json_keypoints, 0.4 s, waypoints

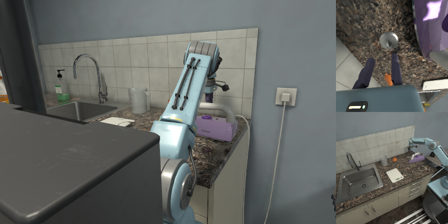R 706 139 1019, 0 0 -100, -100 0 0, 40. Base. Camera -238 -210 1272, 82 50 -28, 51 -86 -3
{"arm": {"points": [705.6, 139.5, 1139.2, 735.8, 139.2, 1019.3, 676.3, 139.3, 1019.1]}, "base": [0.0, 0.0, 0.000]}

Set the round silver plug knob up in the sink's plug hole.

{"arm": {"points": [706.6, 147.2, 1097.0, 735.6, 147.0, 977.2, 679.0, 147.2, 976.9]}}
